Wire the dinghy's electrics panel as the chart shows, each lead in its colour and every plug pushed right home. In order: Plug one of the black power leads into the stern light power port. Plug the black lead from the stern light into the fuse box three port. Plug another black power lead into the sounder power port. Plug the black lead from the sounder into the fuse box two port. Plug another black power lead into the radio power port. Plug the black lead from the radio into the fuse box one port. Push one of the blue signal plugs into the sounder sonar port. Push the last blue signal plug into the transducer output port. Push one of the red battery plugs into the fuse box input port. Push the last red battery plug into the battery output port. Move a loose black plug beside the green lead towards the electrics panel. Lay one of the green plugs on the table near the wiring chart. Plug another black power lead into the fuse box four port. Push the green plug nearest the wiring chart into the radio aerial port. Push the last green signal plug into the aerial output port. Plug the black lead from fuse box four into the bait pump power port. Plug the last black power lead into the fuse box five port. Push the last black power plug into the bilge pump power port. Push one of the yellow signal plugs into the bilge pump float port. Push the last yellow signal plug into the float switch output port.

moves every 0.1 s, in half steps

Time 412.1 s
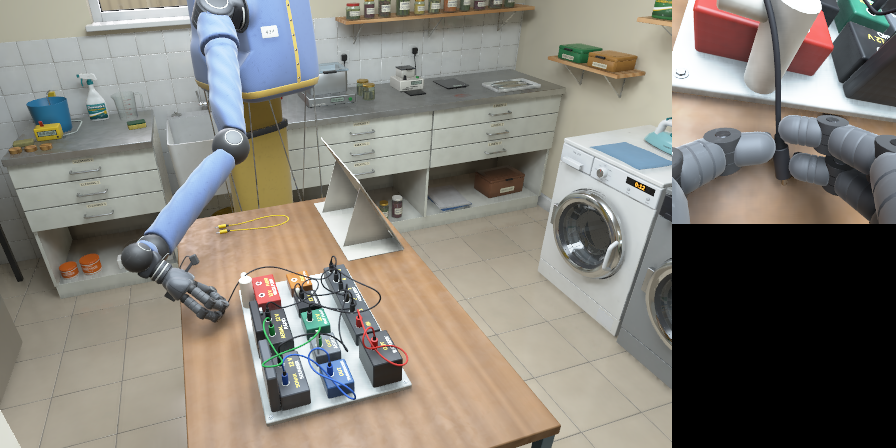C530 R420712510579561491515468407005t500482659i515505660m485515660e414638627

Rt500505498m500496498
Ri500499498
Rt500504498
Rt500504498m500496498
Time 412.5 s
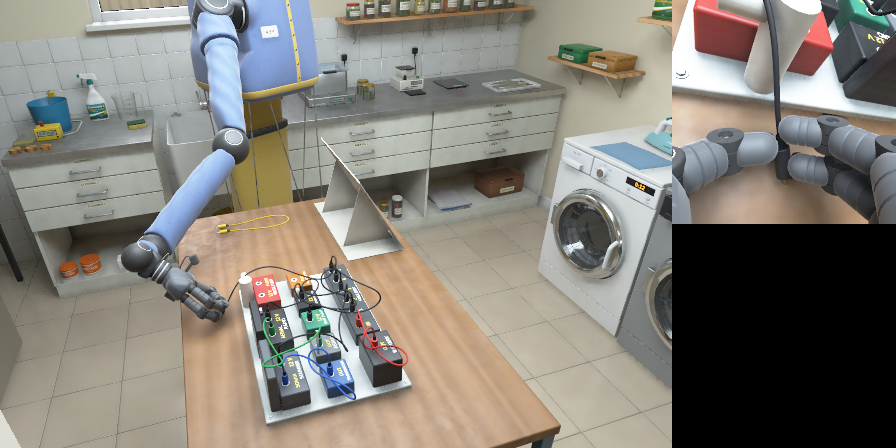C530 R420712510579561491515468407003t500484658i515505660m485514660e414638627

Rt500505498i500497499
Ri500497498m500495498
Rt500506497
Ri500496498m500494498
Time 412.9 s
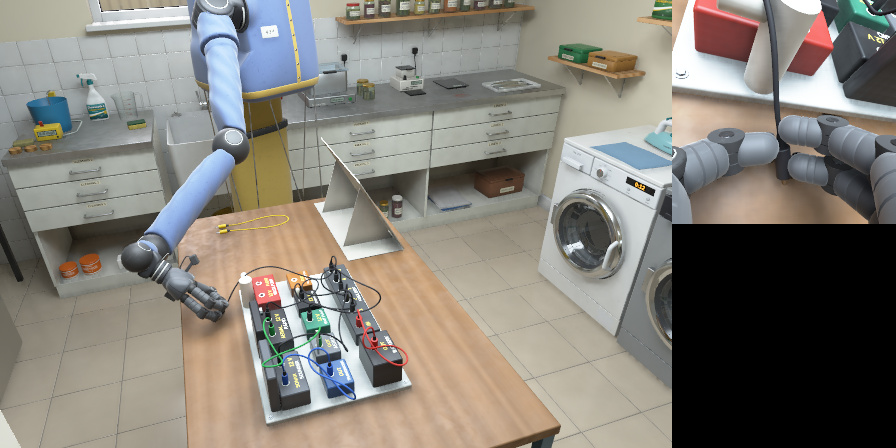C530 R420712510579561491515468407003t500485658i515505660m485514660e414638627

Rt500507497
hold
Ri500495497m500493497
hold
